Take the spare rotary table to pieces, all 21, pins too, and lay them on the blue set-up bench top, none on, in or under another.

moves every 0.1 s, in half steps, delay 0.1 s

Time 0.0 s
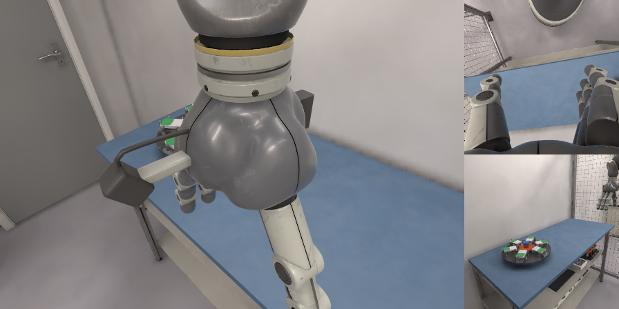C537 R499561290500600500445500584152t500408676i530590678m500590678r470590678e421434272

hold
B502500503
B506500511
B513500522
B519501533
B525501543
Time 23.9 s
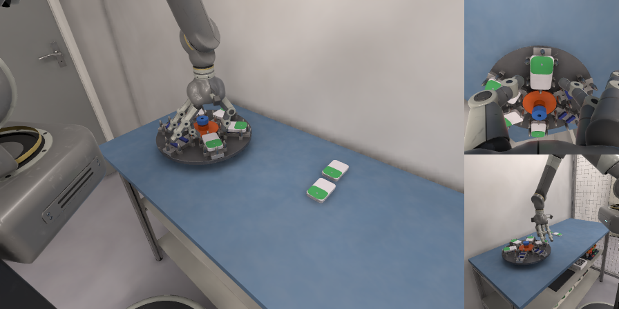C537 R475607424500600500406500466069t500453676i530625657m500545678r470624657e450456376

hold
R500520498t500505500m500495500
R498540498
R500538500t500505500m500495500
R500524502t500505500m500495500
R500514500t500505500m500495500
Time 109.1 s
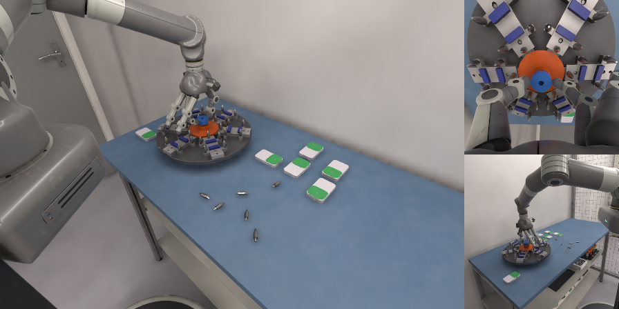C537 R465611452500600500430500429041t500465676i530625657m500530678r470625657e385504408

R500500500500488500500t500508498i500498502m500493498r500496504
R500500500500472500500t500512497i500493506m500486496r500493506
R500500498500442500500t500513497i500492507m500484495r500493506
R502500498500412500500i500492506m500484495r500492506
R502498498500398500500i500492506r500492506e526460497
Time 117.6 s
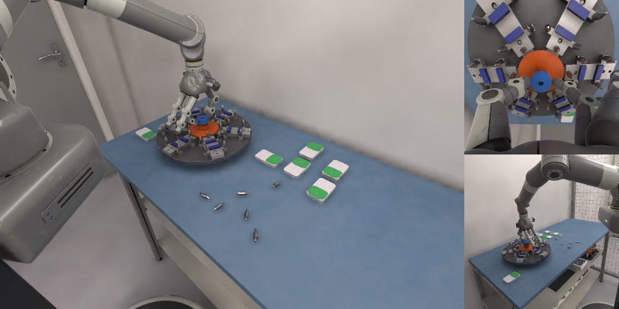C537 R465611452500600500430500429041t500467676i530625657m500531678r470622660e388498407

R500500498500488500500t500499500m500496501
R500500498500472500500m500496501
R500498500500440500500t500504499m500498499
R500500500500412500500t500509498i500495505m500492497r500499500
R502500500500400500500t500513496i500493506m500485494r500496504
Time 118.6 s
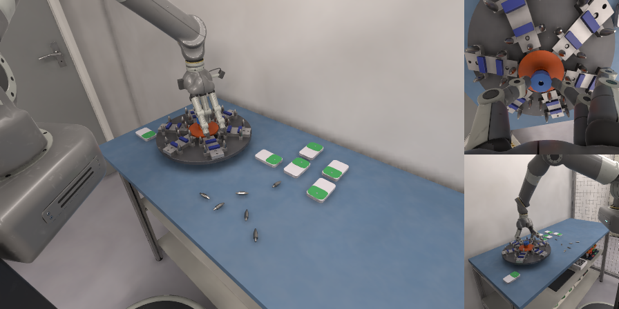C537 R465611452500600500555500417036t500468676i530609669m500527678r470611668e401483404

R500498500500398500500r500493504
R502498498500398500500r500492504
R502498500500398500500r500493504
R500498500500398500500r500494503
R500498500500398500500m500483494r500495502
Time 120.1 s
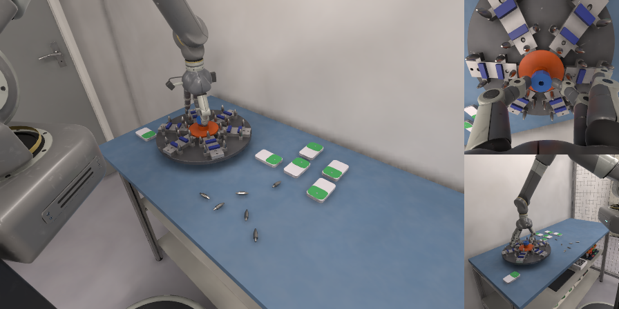C537 R465611452500600500455500589036t500469676i530606672m500528678r470595676e436468393

R498498498500398500500
R498498498498398500500
R498498498498398500500
R500498498500398500500
R500498498500400500500
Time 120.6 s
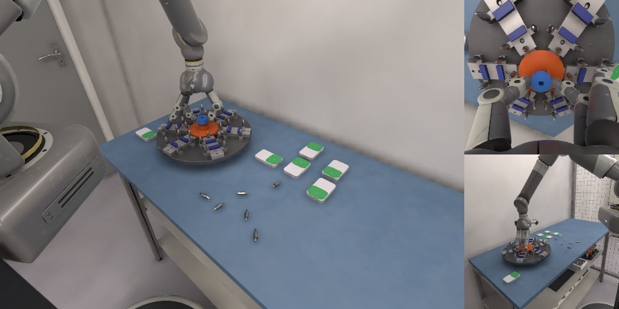C537 R465611452500600500400500509036t500469676i530606672m500528678r470595676e447467389

R500498498500398500500
R500498498500398502500
R500498498500398502500
R500498498500406500500e526504489
R500498498500442500500
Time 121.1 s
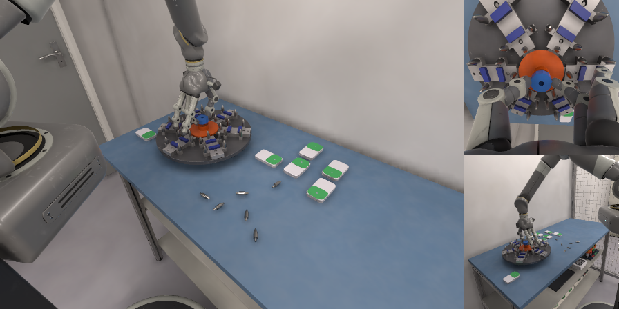C537 R465611452500600500438500421036t500469676i530606672m500528678r470595676e458469385

R500498498500482500500
hold
hold
Rt500506499i500501499m500491498
R500496498t500499500i500501500m500499500
Rt500499500m500501500
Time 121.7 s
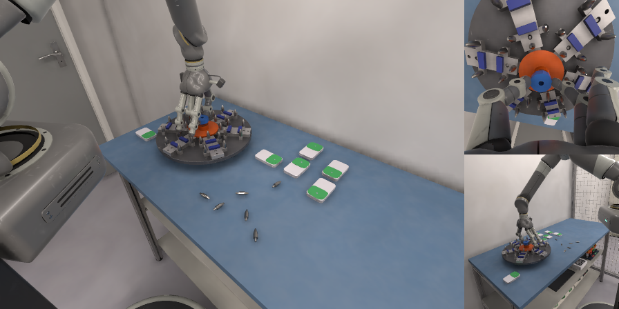C537 R465611452500600500452500412037t500468676i530605673m500528678r470595676e459470384

R500498498500508500500t500498500i500502499m500503500
R500498500500546500500t500497500i500501500m500504500
R498500500500586500500t500494500i500505497m500507500r500508496
R498500502500602500500i500510493r500516491
R498498502500604500500t500497500i500507495r500517490
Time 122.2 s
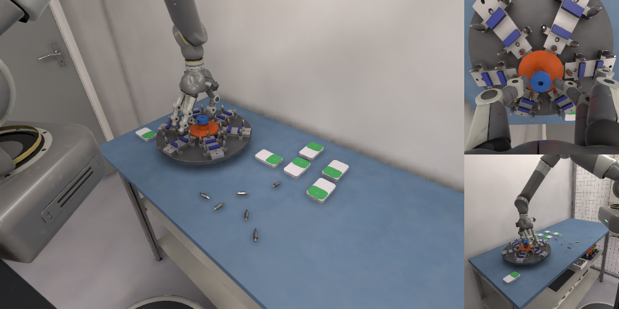C537 R465611452500600500418500442048t500463676i530608670m500534678r470600674e456469385

R500498500500604500500i500511491r500516490
R500500500500604500500i500509492r500512491
R500500502500604500500i500509492r500510492
R500500502500604500500i500508493e455498518
R500500500500604500500r500504497
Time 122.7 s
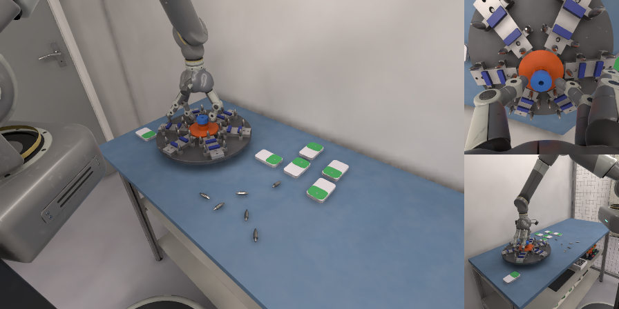C537 R465610452500600500413500549052t500461676i530617663m500536678r470622659e444467390

R500498500500602500500i500507494
R502498500500602500500r500501499
R502500500500604500500
R500502500498604500500i500504496
R500500500498602500500
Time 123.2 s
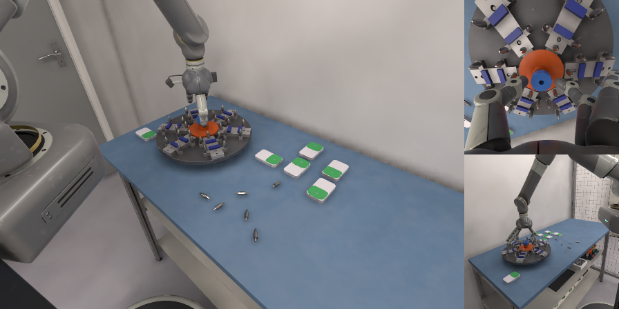C537 R465610452500600500487500599052t500461676i530622659m500536678r470624657e435467393

R500500500500602500500
R500500498500604500500i500504496
R500500498500604500500i500503497
R500500500500604498500e451516516
R502500500500604498500
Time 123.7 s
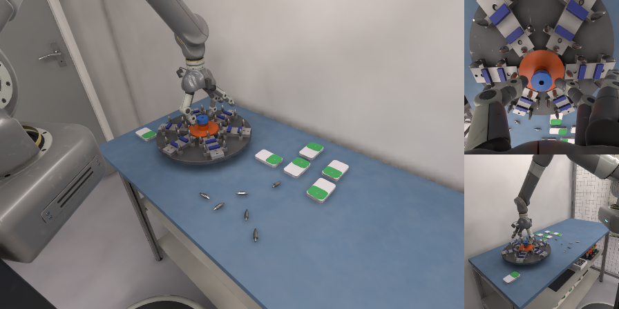C537 R465610452500600500578500563052t500461676i530621660m500536678r470625657e424470398

R500500500500602500500
R500500498500602500500i500503497
R500500498500604500500
R500500498500604500500e450530514
R500500498500602500500i500503497
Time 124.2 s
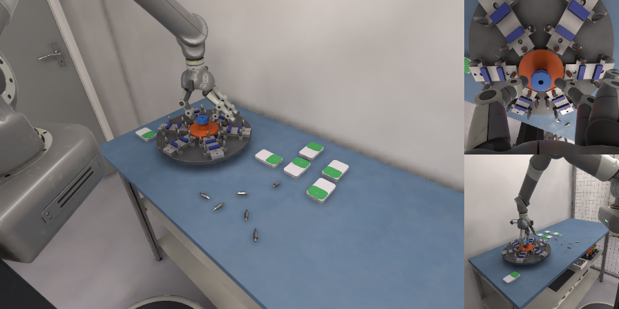C537 R465610452500600500594500466052t500461676i530620662m500536678r470625657e411476402

R498502500500604500500
R500502500500604498500i500503497
R500500500500602498500i500503497
R498500498500604500500i500503497
R498500498500604500500i500503497
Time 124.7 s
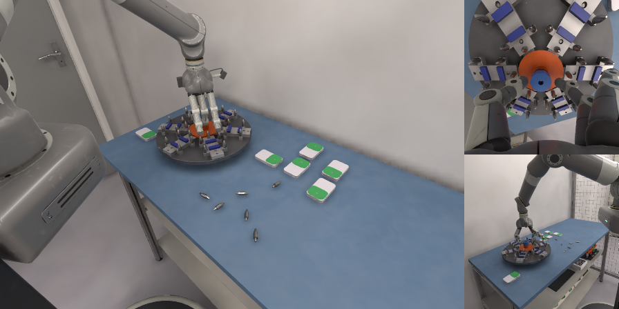C537 R465610452500600500520500402052t500461676i530617664m500536678r470625657e398485405

R500500500500604500500i500504496
R500502502500604500500
R500502500500596500500i500506495
R498500500500558500500
hold
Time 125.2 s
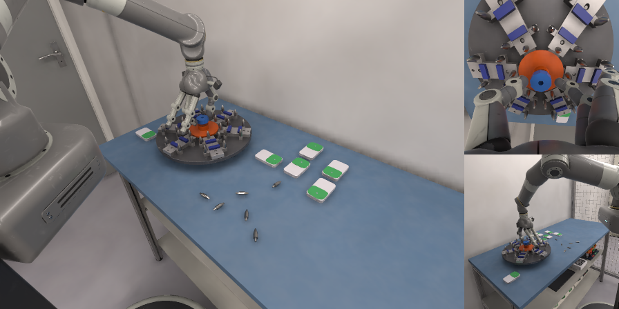C537 R465610452500600500432500427052t500461676i530616664m500536678r470625657e389496407

Ri500505496
Ri500505496
Rt500505500i500506494m500495500
R500502500500500500500t500506500
Rt500506500m500495500
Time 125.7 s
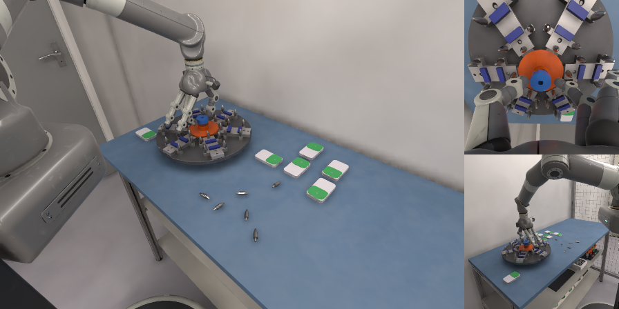C537 R465610452500600500430500429048t500463676i530621660m500534678r470625657e389497407

Rt500506500m500495500
Rt500501500m500495500
Rm500495500
R500500498500498500500m500499500
R500500498500488500500t500507498i500504496m500494498r500498502
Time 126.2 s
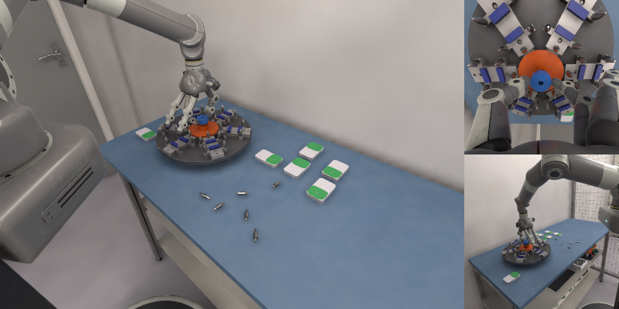C537 R465611452500600500430500429039t500466677i530619662m500528678r470625657e389497407

R500500500500472500500t500512497i500501499m500488496r500494505
R502500500500442500500t500515496i500497503m500483494r500493506
R500500500500412500500i500494504r500492506e524468495
R500498498500398500500i500494504r500492506
R500498498500396500500i500493505m500483495r500492506
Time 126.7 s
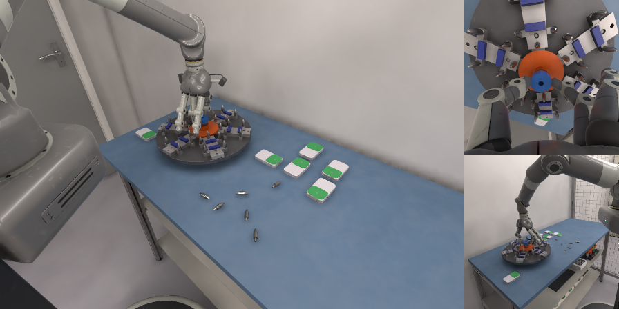C537 R465611452500600500477500403035t500468676i530613666m500527678r470616663e392492406

R500498498500398500500i500492505r500492505
R500498498500398500500i500492505r500492505
R500498498500398500500i500495503r500492505
R500498498500398500500i500495502r500492505
R500500498500396500500i500496502r500492504
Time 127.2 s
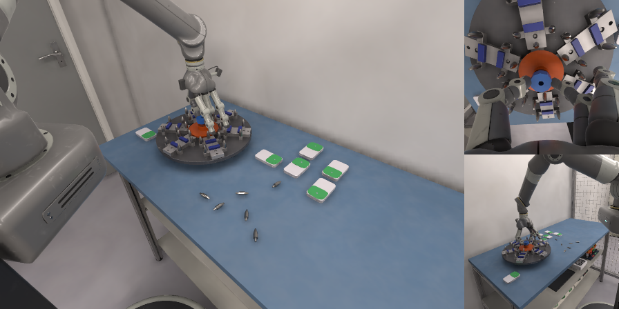C537 R465611452500600500570500429035t500469676i530604672m500527678r470604671e403481404

R500498500500398500500i500496502r500493503e540474491
R500498498500398500500i500495502r500495502
R500500498500396500500
R500498498498398500500
R500498500498398500500i500498501r500498501
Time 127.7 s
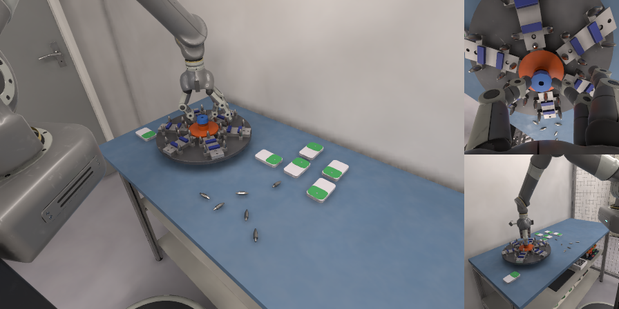C537 R465611452501600500598499522035t500469676i530596676m500527678r470596675e415473400

R500500500500398502500
R500498498500398502500
R500498500500398500500
R500500500500398500500
R500498500500398500500
